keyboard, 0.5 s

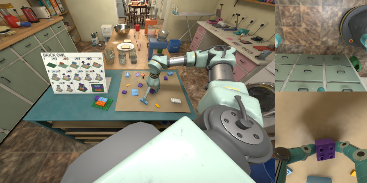R 106 538 455, 0 100 0, 47 0 -88, 88, tips 0 -17 144, 22 19 150, -95 55 129. L -540 342 -20, 0 100 0, 85 0 53, 142, tips 0 82 147, 71 -41 147, -71 -41 147. Base. Head -32 50. Camera 1437, 0 77 64, 100 0 0

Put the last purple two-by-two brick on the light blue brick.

R> a1 r21 x15
